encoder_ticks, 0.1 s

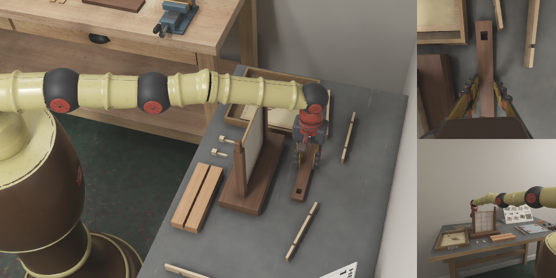R joints 0 93 -5 16 0 75 -69, 895 7 23, 0 0 -100, 94 -35 0, 33. Torso joints 350. Camera 690 -983 1355, -5 64 -77, 100 -3 -9
2044,3107,1995,2235,2050,2900,1263,33,350

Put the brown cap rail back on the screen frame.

2044,3116,1965,2255,2049,2903,1263,23,348
